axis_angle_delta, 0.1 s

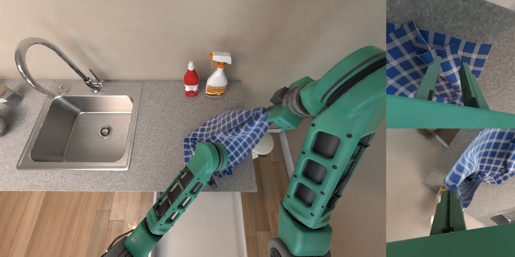R 462 -232 460, 33 0 -94, -77 58 -27, 3. L 328 -46 199, 0 2 -100, 0 100 2, 36. Base. Head 0 69. Camera 256 0 851, 36 0 -93, 0 -100 0

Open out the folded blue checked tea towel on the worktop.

right position: 0.0 0.0 0.0; gripper: 0.6
left position: -1.4 3.1 0.0; rotation: 0.53 0.60 -0.60 0.2
base: 0.0 0.0 0.0
